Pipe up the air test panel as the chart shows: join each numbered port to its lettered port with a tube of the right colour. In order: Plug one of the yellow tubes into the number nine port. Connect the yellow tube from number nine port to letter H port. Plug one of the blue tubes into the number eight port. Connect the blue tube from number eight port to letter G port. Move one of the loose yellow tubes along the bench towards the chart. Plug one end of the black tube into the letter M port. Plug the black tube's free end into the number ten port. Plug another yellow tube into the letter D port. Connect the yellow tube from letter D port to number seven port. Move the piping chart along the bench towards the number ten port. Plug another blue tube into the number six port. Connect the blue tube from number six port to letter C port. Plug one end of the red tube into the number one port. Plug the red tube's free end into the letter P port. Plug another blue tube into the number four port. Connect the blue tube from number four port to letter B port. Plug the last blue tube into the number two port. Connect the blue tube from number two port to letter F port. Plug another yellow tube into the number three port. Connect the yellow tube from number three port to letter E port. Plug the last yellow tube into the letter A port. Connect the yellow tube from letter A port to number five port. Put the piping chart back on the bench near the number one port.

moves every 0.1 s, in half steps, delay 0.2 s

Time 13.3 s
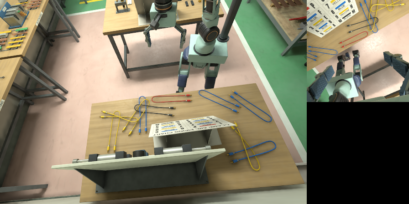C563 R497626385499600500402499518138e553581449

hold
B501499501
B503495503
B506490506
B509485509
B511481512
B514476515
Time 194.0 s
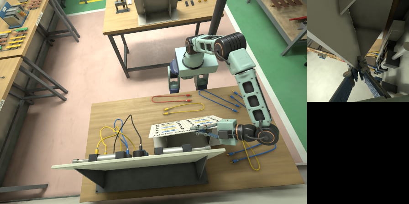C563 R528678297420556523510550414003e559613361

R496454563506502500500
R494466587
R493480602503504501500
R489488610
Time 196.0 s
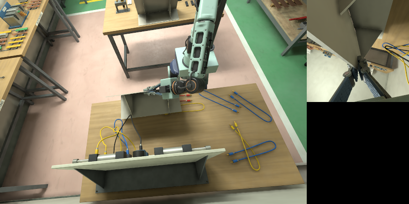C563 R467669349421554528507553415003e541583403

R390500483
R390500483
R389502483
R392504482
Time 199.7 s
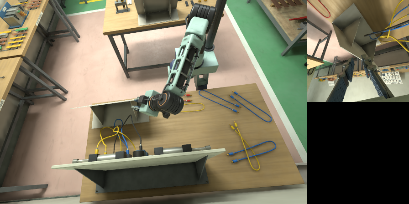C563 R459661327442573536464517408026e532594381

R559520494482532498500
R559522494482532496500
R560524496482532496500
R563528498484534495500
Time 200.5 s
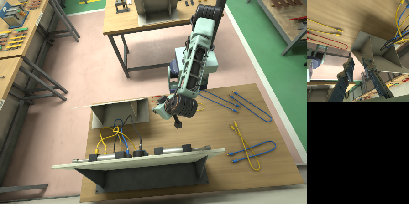C563 R485670325465586538425498434026e536594381

R563528493482532496500
R563530491482532496500
R562528489480534498500
R561526487480532498500
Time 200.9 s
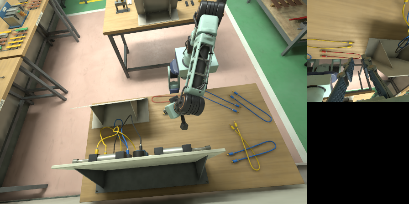C563 R500677324475591532411491455026e539592383

R562526485480532498500
R560524484480532498500
R559524480481532500500
R559522480481532500500
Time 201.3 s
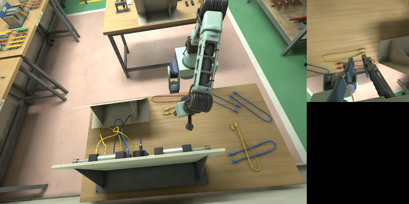C563 R513683321483596524403488479026e542590386

R556522479481532500500
R555520477480532503500
R555520475480532503500
R556520472480532503500
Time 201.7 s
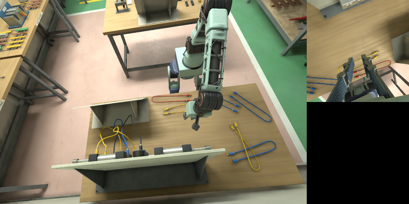C563 R526688317487598513401486506026e546589389

R555522470482532504500
R557524470483532506500
R559524467481532506500
R558524465482532508500
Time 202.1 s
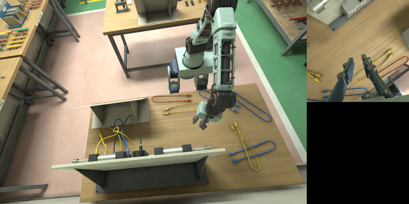C563 R536692312486599504405486528026e551589389

R560526465482532508500
R560526460482532508500
R560528458484532510500
R561530456485532512500
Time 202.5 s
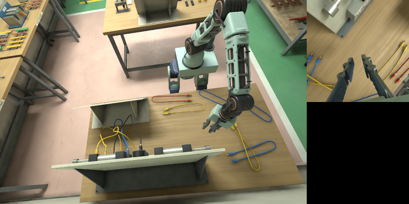C563 R551698303479598494418486555026e559592386

R562530453485532512500
R564530453485532512500e559552463
R562534451485530512500
R563538449486532513500
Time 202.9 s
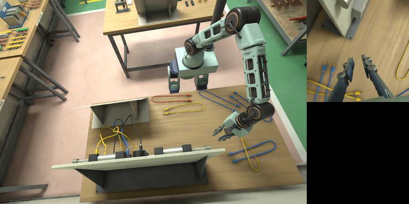C563 R565705293469595489435488575026e572600379

R561540449486532513500
R559544450485532512500
R551548457486530509500
R541550465486526509500
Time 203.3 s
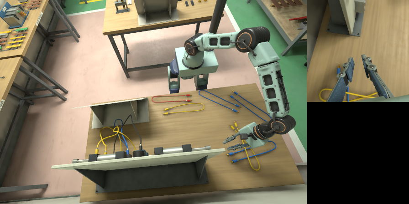C563 R578712283458590489456491589026e586617369

R526548476487518505500
R514542487490512501500
R506524494494506500500
hold
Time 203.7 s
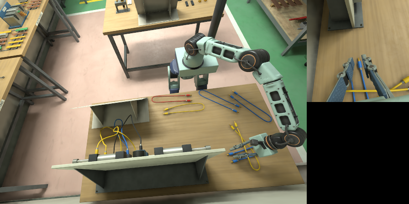C563 R587723275450586490475497597026e593637361

hold
hold
R504514505501498496500
R505528509501496491500
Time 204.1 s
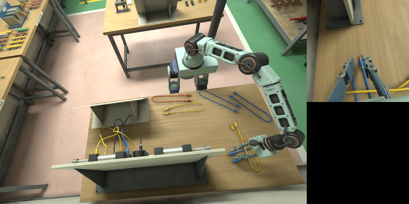C563 R588726275450586489478500598026e594639361

R505534509502496493500
R502530506501496496500
R503528501
R501520502
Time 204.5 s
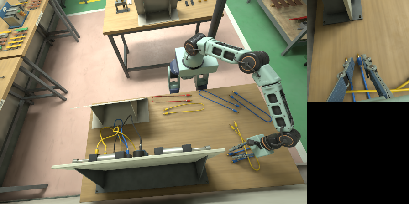C563 R589731276453588489476500597026e594638361

R500510500
hold
R500500500
hold
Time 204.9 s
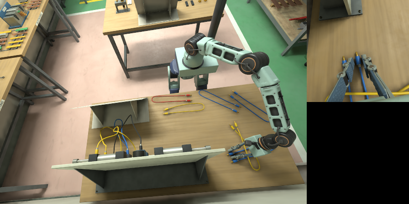C563 R589735276454588488475500597026e595639361

R500500500500500500474
hold
hold
hold
hold
